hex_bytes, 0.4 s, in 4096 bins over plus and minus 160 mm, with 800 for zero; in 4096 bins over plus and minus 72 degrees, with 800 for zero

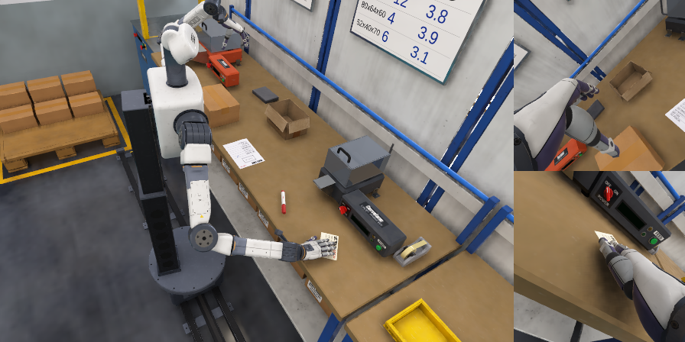R 306 1233 785, 21 97 12, 85 -24 48, 31, tips 55 104 74, 27 144 96, 5 156 100, -17 145 97, -40 123 85. L -61 708 1618, 0 100 0, -95 0 -31, 96, tips 15 12 123, 21 -106 124, 4 -106 125, -13 -107 122, -28 -104 102. Base. Camera 2055, 4 69 72, 100 -6 0

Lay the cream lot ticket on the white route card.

7F862D795800800800B358008008008078037EF7FE7F8811800800800800800800800800800800800800000800800800800800800800800800800800800800800800800800800
